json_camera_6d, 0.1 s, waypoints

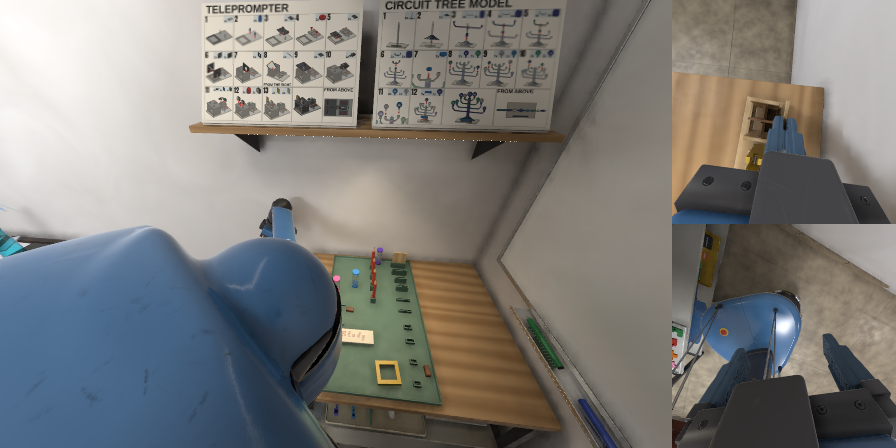R 278 725 294, 0 82 57, 50 50 -71, 94. L -319 83 997, -49 66 57, 19 -56 80, 4. Base. Head 60 35. Camera 1550, 0 -82 -57
{"right": {"position": [0.278, 0.725, 0.294], "rotation": [0.867, -0.285, 0.410, 0.499, 0.497, -0.710], "gripper": 0.094}, "left": {"position": [-0.319, 0.083, 0.997], "rotation": [-0.852, -0.500, -0.154, 0.186, -0.565, 0.804], "gripper": 0.004}, "base": [0.000, 0.000, 0.000], "head": [1.049, 0.611]}

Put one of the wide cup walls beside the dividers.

{"right": {"position": [0.278, 0.725, 0.294], "rotation": [0.867, -0.285, 0.409, 0.499, 0.497, -0.710], "gripper": 0.094}, "left": {"position": [-0.318, 0.087, 0.998], "rotation": [-0.851, -0.504, -0.147, 0.193, -0.561, 0.805], "gripper": 0.000}, "base": [0.000, 0.000, 0.000], "head": [1.049, 0.619]}
